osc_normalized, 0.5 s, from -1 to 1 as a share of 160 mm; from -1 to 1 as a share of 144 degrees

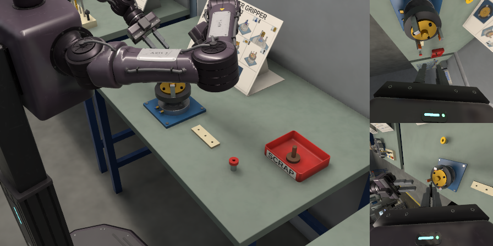R 481 -133 256, -1 68 -73, 8 -73 -68, 4. L 457 -7 240, 10 -81 -58, 95 -10 31, 24. Base. Camera -347 -1036 963, 51 59 -63, 73 -68 -4

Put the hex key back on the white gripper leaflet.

[0.000, -0.021, 0.001, 0.006, 0.011, -0.012, 1.00, 0.080, -0.201, 0.171, 0.044, 0.102, 0.043, 0.56, 0.000, 0.000, 0.000]
